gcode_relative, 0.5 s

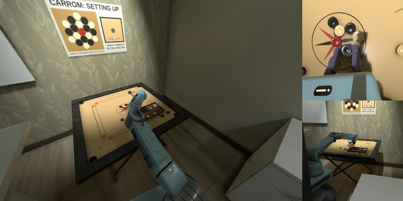R 847 49 535, 51 47 -72, 68 -73 0, 30. Base. Camera 23 152 1127, 77 -30 -56, -36 -93 0

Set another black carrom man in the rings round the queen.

G91 G1 X0.2 Y1.4 Z-1.2 A0.4 B-0.1 C0.1 S24.3
